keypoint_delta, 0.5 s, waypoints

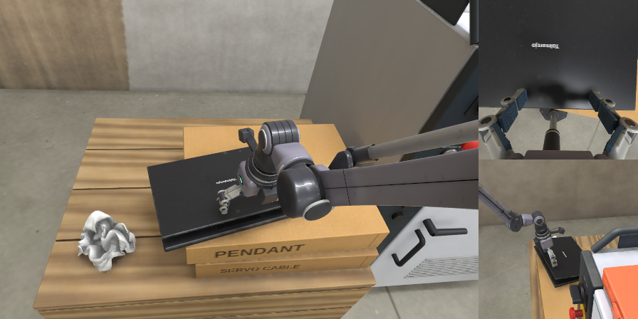R 69 534 384, -7 98 20, 94 0 34, 106. Camera 1368, 6 72 69, 100 -9 0

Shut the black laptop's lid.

R500521498
